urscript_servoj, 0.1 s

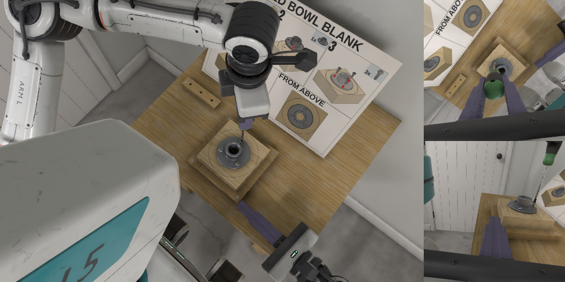R joints 38 74 -75 128 -20 28 -111, 306 -53 851, 9 98 -17, 100 -9 0, 0. L joints 129 18 -104 88 126 -92 25, 427 52 1027, 1 0 -100, -66 -75 -1, 31. Torso joints 257. Base. Camera 196 -101 1641, 23 25 -94, 65 -76 -5
servoj([0.6641, 1.2895, -1.3062, 2.2292, -0.3412, 0.4853, -1.9318]) # right
rq_move(255) # right
servoj([2.2450, 0.3131, -1.8093, 1.5287, 2.2013, -1.5979, 0.4303]) # left
rq_move(193) # left
set_torso([0.257])
set_base([0.000, 0.000, 0.0000])

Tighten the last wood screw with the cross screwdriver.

servoj([0.6688, 1.2905, -1.3064, 2.2308, -0.3424, 0.4854, -1.9255]) # right
servoj([2.1781, 0.3292, -1.7368, 1.5359, 2.1434, -1.6375, -0.0179]) # left
rq_move(255) # left
set_torso([0.255])
set_base([0.000, 0.000, 0.0003])
